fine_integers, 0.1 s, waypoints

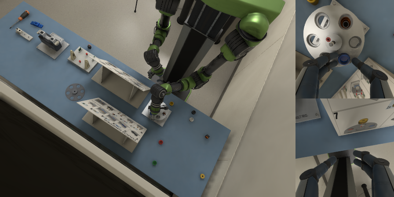R 286 -102 91, 0 0 -100, -9 -100 0, 41, tips 0 -29 146, 12 29 146, -12 29 146. L 520 24 86, 0 0 -100, 88 48 0, 33, tips 0 26 146, 12 -24 147, -12 -24 146. Base. Camera 904 68 1328, -34 -10 -93, -54 84 11
28608,-10176,9130,-31385,1342,-26,4077,0,-2927,14564,1152,2860,14634,-1152,2860,14634,51966,2387,8591,15958,27031,-23,3308,0,2594,14589,1152,-2428,14653,-1151,-2421,14620,0,0,0

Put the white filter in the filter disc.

28621,-10198,9124,-31435,1163,-145,4015,0,-2986,14505,1152,2800,14654,-1152,2800,14654,51870,2608,10540,16077,26963,39,3352,0,2681,14579,1151,-2398,14645,-1151,-2489,14615,-21,64,6
